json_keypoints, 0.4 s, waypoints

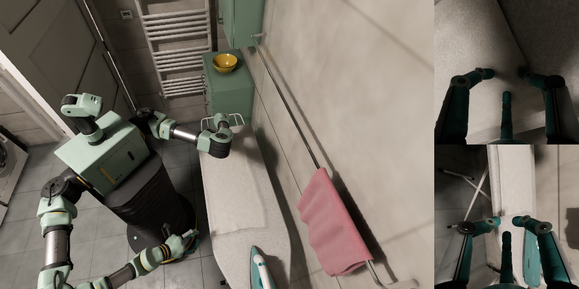R 477 -18 976, 23 78 -58, 86 12 50, 25, tips 0 -20 146, 17 10 147, -18 10 146. L 264 508 896, 0 0 -100, -71 70 0, 48, tips 0 31 147, 28 -16 147, -29 -16 147. Camera 746 -144 2005, -38 47 -80, 81 58 -4
{"right": {"points": [449.2, -111.1, 1045.5, 457.7, -20.2, 964.4, 496.0, -14.9, 986.6], "thumb": [0.0, -20.4, 146.2], "index": [17.3, 10.0, 146.8], "middle": [-17.5, 10.5, 146.2]}, "left": {"points": [263.8, 507.6, 1016.5, 239.8, 531.6, 896.4, 288.6, 483.5, 896.5], "thumb": [0.0, 31.5, 146.6], "index": [28.1, -16.0, 146.7], "middle": [-28.7, -16.1, 147.1]}}

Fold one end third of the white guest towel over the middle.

{"right": {"points": [449.2, -110.5, 1045.5, 457.7, -19.7, 964.3, 496.2, -14.4, 986.6], "thumb": [0.0, -20.3, 146.1], "index": [18.1, 10.6, 147.2], "middle": [-17.4, 10.6, 146.2]}, "left": {"points": [267.1, 503.5, 1013.8, 247.4, 522.6, 893.7, 286.6, 483.7, 893.8], "thumb": [0.0, 24.1, 146.8], "index": [21.3, -12.8, 146.8], "middle": [-24.1, -14.1, 146.3]}}
